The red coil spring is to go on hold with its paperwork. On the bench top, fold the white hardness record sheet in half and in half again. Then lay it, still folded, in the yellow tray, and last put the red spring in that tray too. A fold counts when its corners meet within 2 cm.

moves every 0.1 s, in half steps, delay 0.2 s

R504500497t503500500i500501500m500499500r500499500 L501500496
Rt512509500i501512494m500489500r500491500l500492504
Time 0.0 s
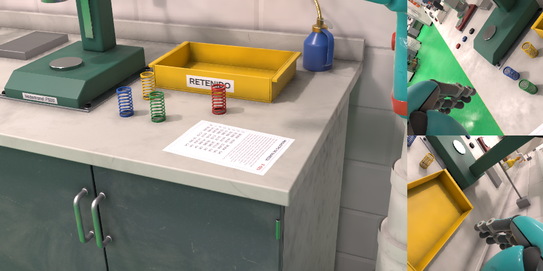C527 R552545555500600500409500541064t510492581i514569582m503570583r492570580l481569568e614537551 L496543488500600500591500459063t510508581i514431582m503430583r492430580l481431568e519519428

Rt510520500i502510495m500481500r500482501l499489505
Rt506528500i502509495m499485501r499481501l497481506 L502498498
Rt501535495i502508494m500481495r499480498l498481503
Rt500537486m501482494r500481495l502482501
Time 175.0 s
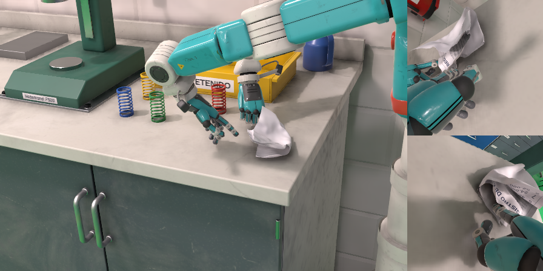C527 R520616497498599516514516402000t521555558i517596563m503527542r493524539l486525536e563561522 L493608469483598493408482465009t535444552i518405564m502445586r490449582l473450573e523551445

Lt496501502m501519492r503517492l506515495
Lt497501502m500517490r502516490l506514494
Lt498500502m500515488r501514488l506512492
Lt498500502m500513486r501512487l505511491
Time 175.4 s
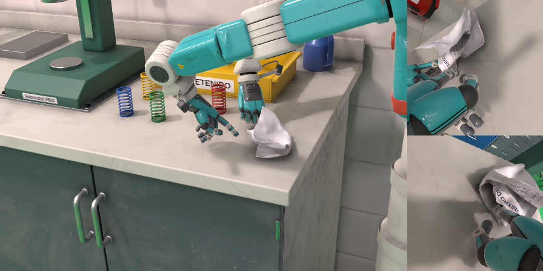C527 R520616497498599516514516402000t521555558i517596563m503527542r493524539l486525536e563561522 L493608469483598493408482465000t529445554i518405564m503472575r493474571l482471568e523551445

L510498496500498500500m500509488r501509487l503510490
L516500499500486500500m500504490r501505489l501506492
R504504501 L522504500500474500500m500501492r501502491l500503493
L526506500502468500500t498501501m500499494r500500493l500501494
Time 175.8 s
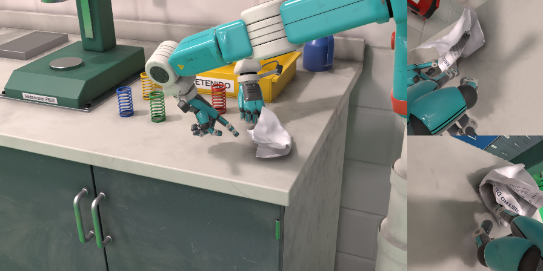C527 R520616497498599516514516402000t521555558i517596562m503527542r493524539l486525536e563561522 L494609469483598492409482462000t528445556i518405564m503483562r494484557l486482557e522550442

R504506501 L527506502502468498500t493501502m500499494r500498494l500500495
L520502501502480498500m500498494r500498495l501500495
L510498500500492500500m500498494r500497495l501499495
Lm500497495r500497495l500499495
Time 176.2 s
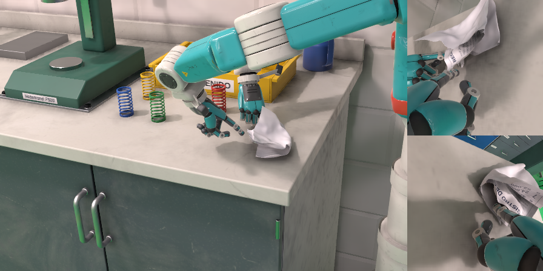C527 R520616497498599516513516402000t521555558i517597561m503527542r493524539l486525536e564561522 L498610469486599490419483444000t521445558i518405564m503481552r495483548l486483549e520550433

L504498499m500497495r499497495l500499495
Lm500497495r499497496l500498495
Lm500496496r499496496l500498496
Lm500496496r500496497l499497496
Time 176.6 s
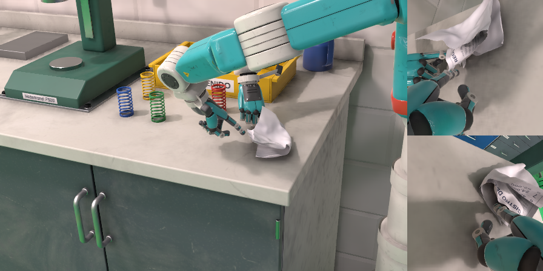C527 R520616497498599516513516402000t521555558i517597561m503527542r493524539l486525536e563561522 L498610470486598490419483444000t521445558i518405564m503477546r494479542l486481543e520550433

L506498497r500497498l499497496
Ll499497496
Ll499497497
hold
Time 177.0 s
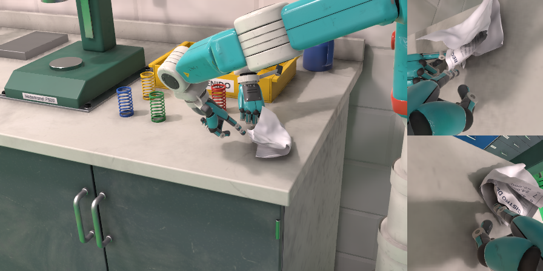C527 R520616497498599516513516402000t521555558i517597561m503527542r493524539l486525536e563561522 L498610469486598490419483444000t521445558i518405564m503474542r494475539l485477537e520550432

Ll500499499
hold
L508502499
L510510500
L516514499
L523510502
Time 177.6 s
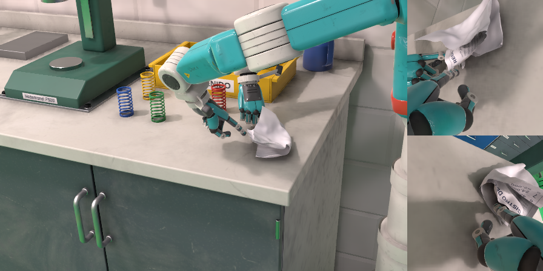C527 R520616497498599516513516402000t521555558i517597561m503527542r493524539l486525536e563561522 L499611470486598490419483444000t521445558i518405564m503474542r494475539l484476536e520550432

L527504502
L529502501e497494492
L529500501
L527498502
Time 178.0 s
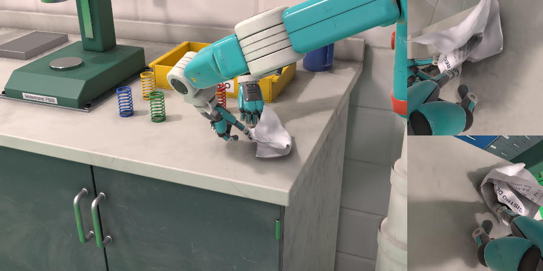C527 R520616497498599516513516402000t521555558i517597561m503527542r493524539l486525536e564561522 L503613470486598490419483444000t521445558i518405564m503474542r494475539l484476536e520550430

L522502500
L514512498
L507516491
L503510483
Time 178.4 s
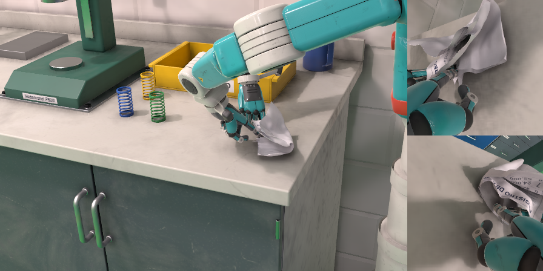C527 R520616497498599516513516402000t521555558i517597561m503527542r493524539l486525536e563561522 L507614471486598490419482444000t521445558i517405564m503474542r494475539l484476536e520550428

L503504479
L502502477
L502500475
L500500474
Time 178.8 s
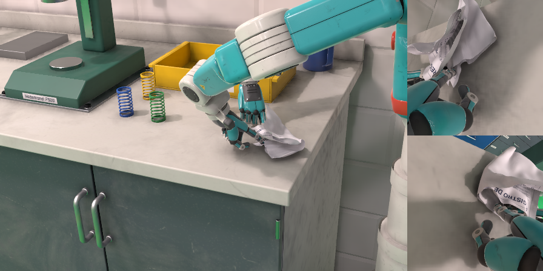C527 R520616497498599516513516402000t521555558i517597561m503527542r493524539l486525536e563561522 L507616467486599490419483444000t521445558i516403561m503474542r494475539l484476536e521551426

L498500476
L498500476
L499500482i502503503
L500498490i502505505
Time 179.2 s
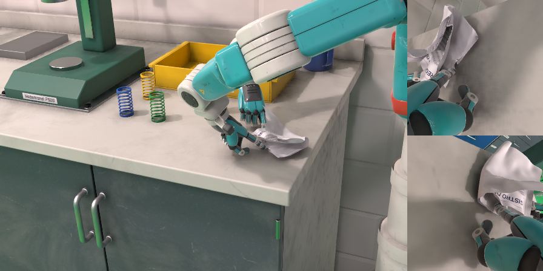C527 R520616497498599516513516402000t521555558i517597561m503527542r493524539l486525536e563561522 L506616462486599490419483444000t521445558i517403562m503474542r494475539l484476536e521550422

Li503507507
Li503508508
hold
L504498497500500502500i501507507
